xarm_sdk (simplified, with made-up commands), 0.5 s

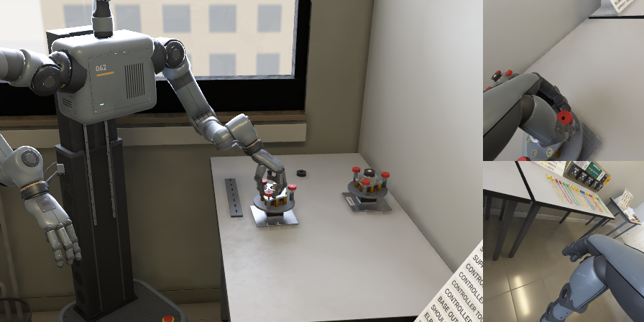R 443 -405 158, 0 0 -100, 100 0 0, 96, tips 17 -13 122, 29 106 123, 6 107 125, -18 107 121. L 540 243 117, 6 -12 -99, -81 -58 2, 21, tips 16 -26 124, 25 -63 125, 6 -64 124, -13 -42 60. Base. Camera 1541 -894 883, -64 65 -40, 71 71 1
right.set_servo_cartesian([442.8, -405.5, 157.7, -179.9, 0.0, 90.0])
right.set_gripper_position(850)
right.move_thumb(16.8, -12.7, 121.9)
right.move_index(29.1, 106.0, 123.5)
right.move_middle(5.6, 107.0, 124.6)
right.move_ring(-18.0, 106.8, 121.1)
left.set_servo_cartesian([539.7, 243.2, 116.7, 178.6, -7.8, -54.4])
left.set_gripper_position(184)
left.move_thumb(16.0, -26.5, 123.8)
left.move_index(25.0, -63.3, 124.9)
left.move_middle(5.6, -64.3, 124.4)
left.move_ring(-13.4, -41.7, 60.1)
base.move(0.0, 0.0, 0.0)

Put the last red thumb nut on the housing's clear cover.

right.set_servo_cartesian([442.7, -405.4, 157.8, -180.0, 0.0, 90.0])
right.move_index(29.1, 105.9, 123.5)
left.set_servo_cartesian([539.5, 243.2, 116.7, 178.6, -7.8, -54.4])
left.set_gripper_position(241)
left.move_thumb(15.8, -23.7, 124.0)
left.move_index(25.0, -65.7, 124.8)
left.move_middle(5.6, -68.6, 124.6)
left.move_ring(-13.4, -41.7, 60.2)
